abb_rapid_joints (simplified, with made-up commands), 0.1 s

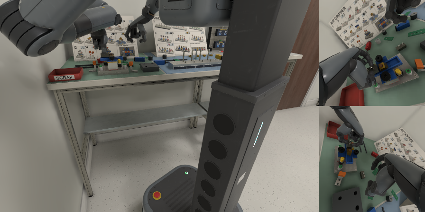R joints 100 59 -104 111 -116 39 -118, 511 -29 987, 1 1 -100, 89 46 1, 21, tips 17 21 108, 26 72 109, 6 44 75, -13 40 67. L joints 21 51 -40 123 28 -71 44, 536 146 941, -1 0 -100, -96 26 1, 4, tips 16 -33 107, 25 -61 109, 6 -45 63, -14 -43 57. Torso joints 710. Base. Camera -278 454 1104, 68 -55 -48, -63 -78 1
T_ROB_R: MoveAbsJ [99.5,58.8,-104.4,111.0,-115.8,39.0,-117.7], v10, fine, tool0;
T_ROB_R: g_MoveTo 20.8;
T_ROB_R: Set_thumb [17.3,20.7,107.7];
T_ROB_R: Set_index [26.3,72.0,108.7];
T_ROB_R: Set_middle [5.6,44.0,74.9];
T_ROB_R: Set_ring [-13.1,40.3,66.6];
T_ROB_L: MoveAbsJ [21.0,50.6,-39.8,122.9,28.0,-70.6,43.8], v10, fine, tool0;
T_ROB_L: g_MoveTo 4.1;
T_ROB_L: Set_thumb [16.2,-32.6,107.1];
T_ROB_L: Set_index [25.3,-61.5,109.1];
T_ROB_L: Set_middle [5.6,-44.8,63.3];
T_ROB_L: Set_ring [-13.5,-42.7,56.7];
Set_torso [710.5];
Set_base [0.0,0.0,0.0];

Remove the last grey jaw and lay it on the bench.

T_ROB_R: g_MoveTo 20.4;
T_ROB_R: Set_thumb [17.3,21.2,107.8];
T_ROB_R: Set_index [26.0,72.1,108.7];
T_ROB_R: Set_middle [5.6,44.0,75.0];
T_ROB_R: Set_ring [-13.1,40.3,66.7];
T_ROB_L: MoveAbsJ [21.5,50.8,-39.3,123.4,28.8,-71.3,43.7], v40, fine, tool0;
T_ROB_L: g_MoveTo 0.0;
T_ROB_L: Set_thumb [19.9,-51.2,97.5];
T_ROB_L: Set_index [24.3,-42.8,97.1];
T_ROB_L: Set_middle [5.6,-44.8,63.2];
T_ROB_L: Set_ring [-13.4,-42.7,56.6];
